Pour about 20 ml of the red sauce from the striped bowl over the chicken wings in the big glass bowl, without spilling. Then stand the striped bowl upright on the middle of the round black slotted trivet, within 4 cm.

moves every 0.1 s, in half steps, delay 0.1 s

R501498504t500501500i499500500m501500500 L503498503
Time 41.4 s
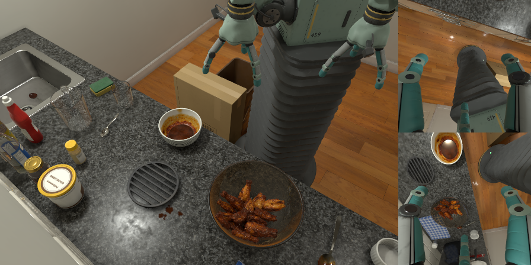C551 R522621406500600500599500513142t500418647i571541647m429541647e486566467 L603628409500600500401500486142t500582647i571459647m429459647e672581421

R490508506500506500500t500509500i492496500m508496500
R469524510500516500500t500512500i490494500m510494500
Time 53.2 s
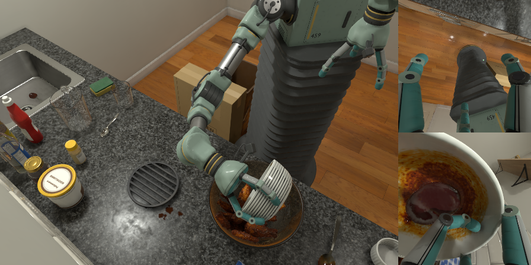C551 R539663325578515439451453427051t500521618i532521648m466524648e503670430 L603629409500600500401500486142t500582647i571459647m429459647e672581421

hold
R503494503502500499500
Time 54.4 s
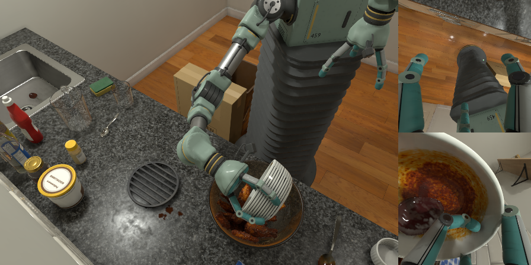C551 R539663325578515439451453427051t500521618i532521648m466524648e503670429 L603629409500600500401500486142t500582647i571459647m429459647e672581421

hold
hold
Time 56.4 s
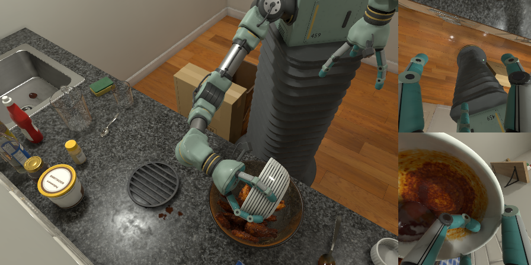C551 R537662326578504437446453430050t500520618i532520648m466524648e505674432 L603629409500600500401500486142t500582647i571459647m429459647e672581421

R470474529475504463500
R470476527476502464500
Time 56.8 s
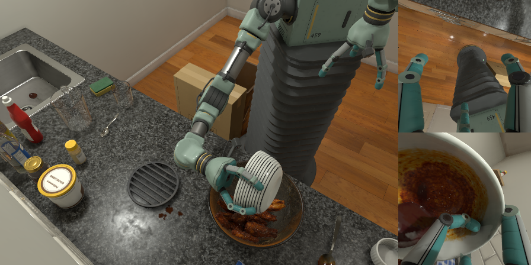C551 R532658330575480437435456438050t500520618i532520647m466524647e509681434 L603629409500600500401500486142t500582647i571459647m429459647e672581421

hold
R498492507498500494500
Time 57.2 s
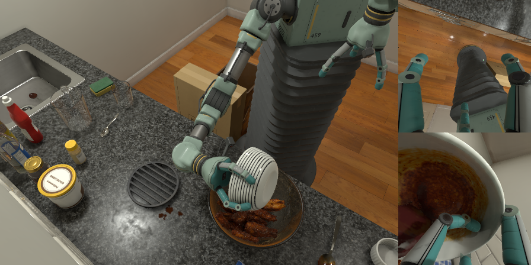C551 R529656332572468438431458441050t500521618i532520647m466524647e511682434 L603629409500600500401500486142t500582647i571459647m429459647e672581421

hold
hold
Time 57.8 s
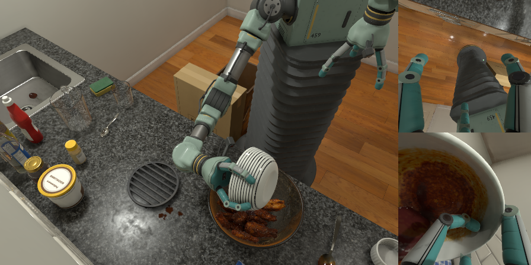C551 R529656332572468438431458441050t500520618i532520647m466523647e512683434 L603629409500600500401500486142t500582647i571459647m429459647e672581421

R503494503
hold
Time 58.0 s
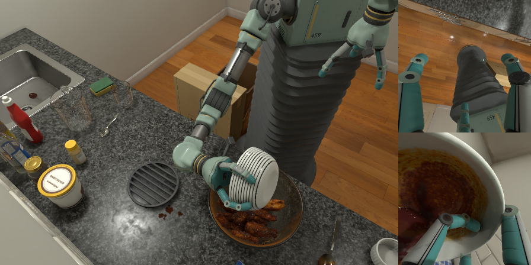C551 R530656332572468438431458441050t500520618i532520647m466524647e512683435 L603629409500600500401500486142t500582647i571459647m429459647e672581421

hold
hold
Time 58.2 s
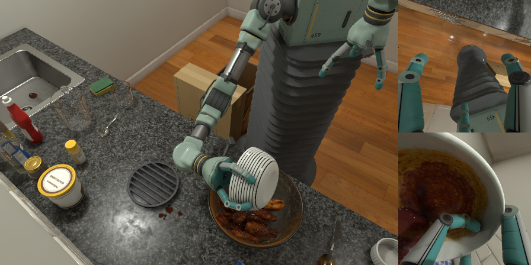C551 R530656332572468438431458441050t500520618i532520647m466524647e512683435 L603629409500600500401500486142t500582647i571459647m429459647e672581421

hold
hold
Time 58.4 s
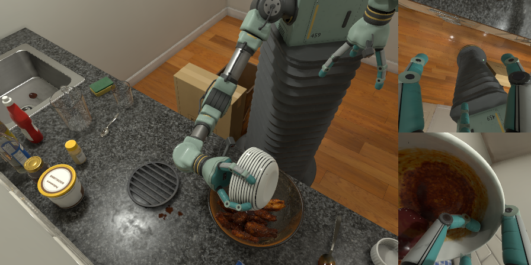C551 R530656332572468438431458441050t500520618i532520647m466524647e512683434 L603629409500600500401500486142t500582647i571459647m429459647e672581421

hold
hold
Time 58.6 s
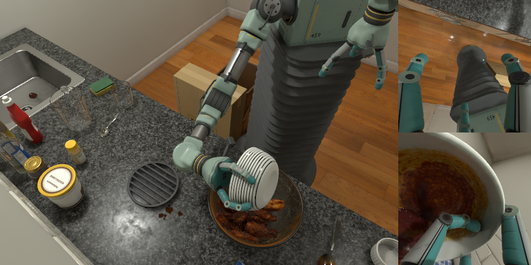C551 R530656332572468438431458441050t500521617i532520647m466524647e512683434 L603629409500600500401500486142t500582647i571459647m429459647e672581421

hold
hold
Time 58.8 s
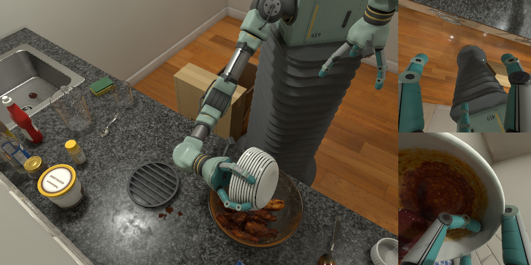C551 R530656332572468438431458441050t500521617i532520647m466524647e512683434 L603629409500600500401500486142t500582647i571459647m429459647e672581421

hold
hold
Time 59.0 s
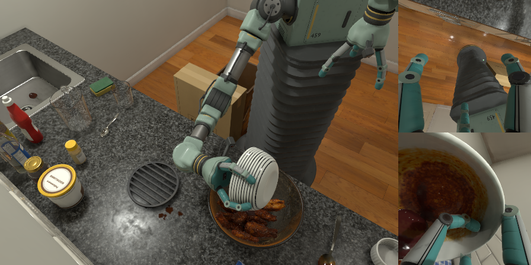C551 R529656332572468438431458441050t500520618i532520647m466523647e512683434 L603629409500600500401500486142t500582647i571459647m429459647e672581421

hold
hold
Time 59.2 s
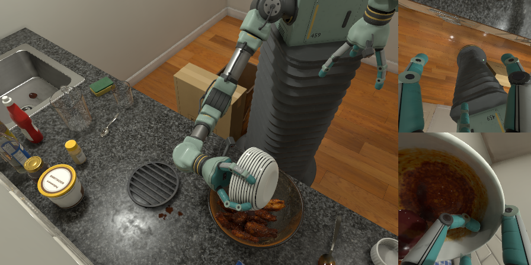C551 R529656332572468438431458441050t500520618i532520647m466523647e512683434 L603629409500600500401500486142t500582647i571459647m429459647e672581421

hold
hold
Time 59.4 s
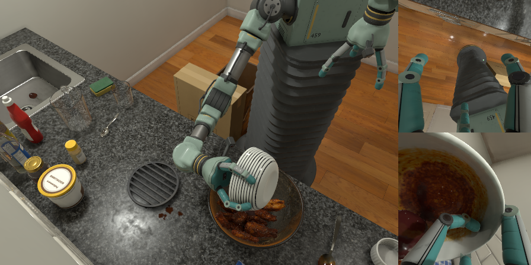C551 R529656332572468438431458441050t500520618i532520647m466524647e512683434 L603629409500600500401500486142t500582647i571459647m429459647e672581421

hold
hold
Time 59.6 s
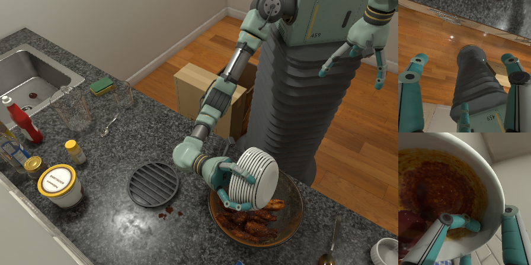C551 R529656332572468438431458441050t500520618i532520647m466524647e512683434 L603629409500600500401500486142t500582647i571459647m429459647e672581421

hold
hold
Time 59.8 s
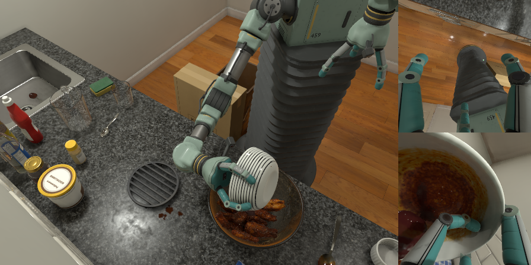C551 R529656332572468438431458441050t500520618i532520647m466524647e512683434 L603629409500600500401500486142t500582647i571459647m429459647e672581421

hold
hold
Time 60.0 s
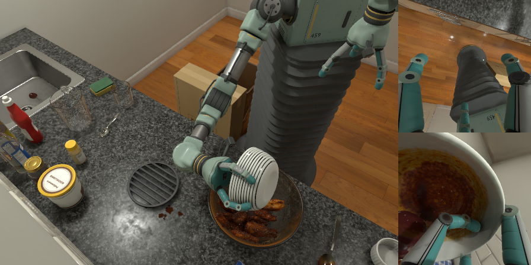C551 R529656332572468438431458441050t500521617i532520647m466524647e512683434 L603629409500600500401500486142t500582647i571459647m429459647e672581421

hold
hold
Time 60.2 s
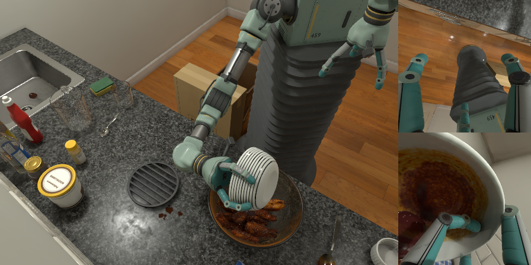C551 R529656332572468438431458441050t500520617i532520647m466524647e512683434 L603629409500600500401500486142t500582647i571459647m429459647e672581421

hold
hold
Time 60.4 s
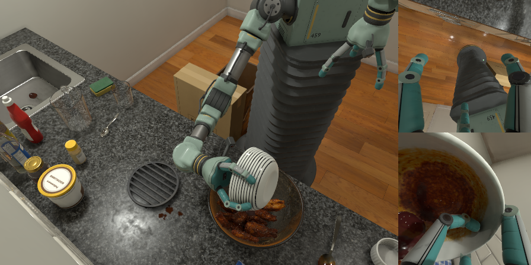C551 R529656332572468438431458441050t500520618i532520647m466523647e512683434 L603629409500600500401500486142t500582647i571459647m429459647e672581421

hold
hold
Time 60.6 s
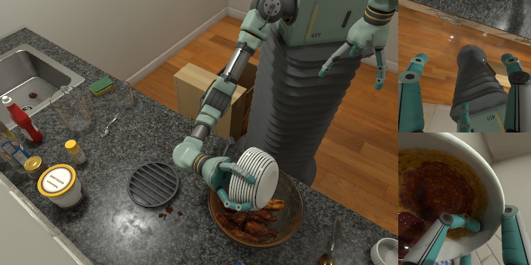C551 R529656332572468438431458441050t500520618i532520647m466523647e512683434 L603629409500600500401500486142t500582647i571459647m429459647e672581421

hold
hold
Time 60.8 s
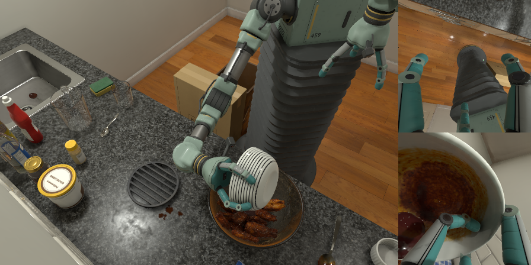C551 R529656332572468438431458441050t500520618i532520647m466524647e512683434 L603629409500600500401500486142t500582647i571459647m429459647e672581421

hold
hold
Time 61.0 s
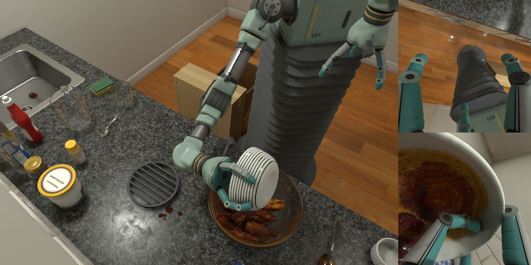C551 R529656332572468438431458441050t500520618i532520647m466524647e512683434 L603629409500600500401500486142t500582647i571459647m429459647e672581421

hold
hold
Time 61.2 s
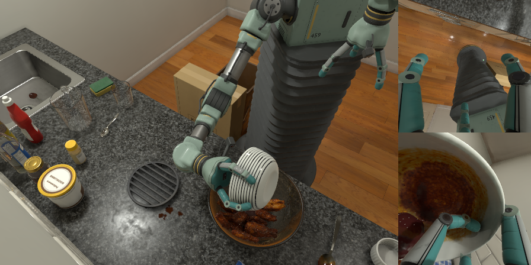C551 R529656332572468438431458441050t500521617i532520647m466524647e512683434 L603629409500600500401500486142t500582647i571459647m429459647e672581421

hold
hold
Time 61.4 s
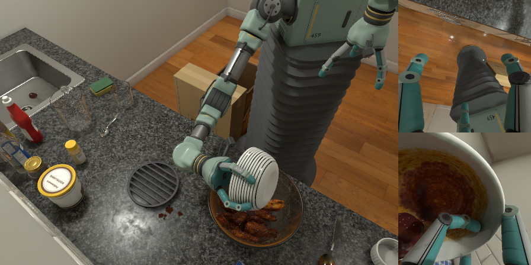C551 R529656332572468438431458441050t500521617i532520647m466524647e512683434 L603629409500600500401500486142t500582647i571459647m429459647e672581421

hold
hold
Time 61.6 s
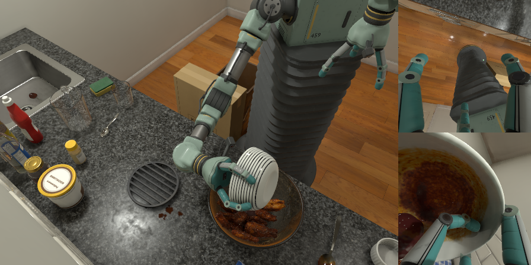C551 R529656332572468438431458441050t500520618i532520647m466523647e512683434 L603629409500600500401500486142t500582647i571459647m429459647e672581421

hold
hold
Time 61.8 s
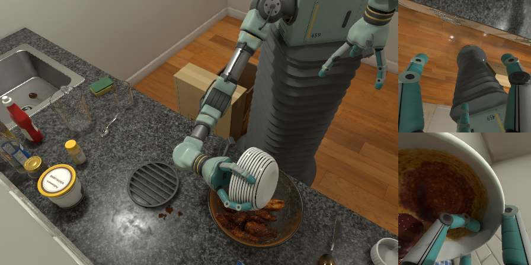C551 R529656332572468438431458441050t500520618i532520647m466523647e512683434 L603629409500600500401500486142t500582647i571459647m429459647e672581421

hold
hold
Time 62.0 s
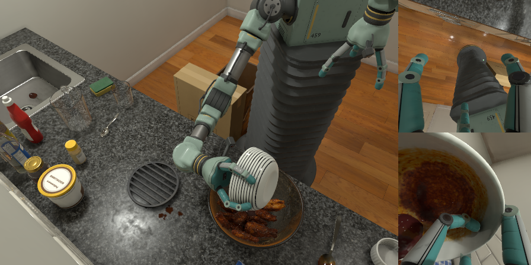C551 R529656332572468438431458441050t500520618i532520647m467524647e512683434 L603629409500600500401500486142t500582647i571459647m429459647e672581421

hold
hold
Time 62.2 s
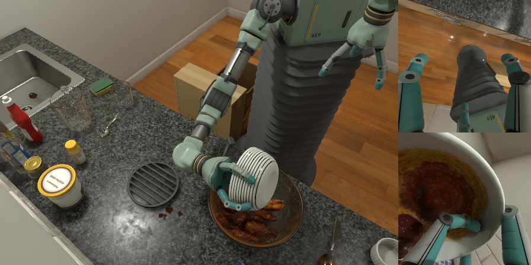C551 R529656332572468438431458441050t500520618i532520647m467524647e512683434 L603629409500600500401500486142t500582647i571459647m429459647e672581421

hold
hold
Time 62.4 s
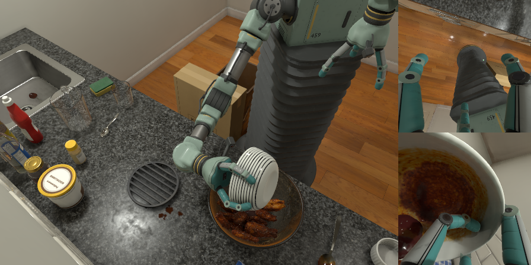C551 R529656332572468438431458441050t500520618i532520647m467524647e512683434 L603629409500600500401500486142t500582647i571459647m429459647e672581421

hold
hold
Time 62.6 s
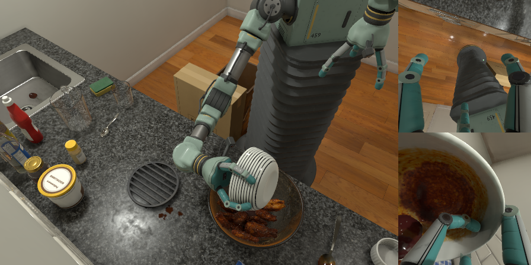C551 R529656332572468438431458441050t500521617i532520647m467524647e512683434 L603629409500600500401500486142t500582647i571459647m429459647e672581421

hold
hold
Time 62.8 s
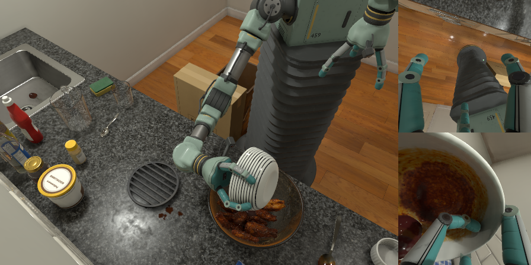C551 R529656332572468438431458441050t500520617i532520647m467524647e512683434 L603629409500600500401500486142t500582647i571459647m429459647e672581421

hold
hold
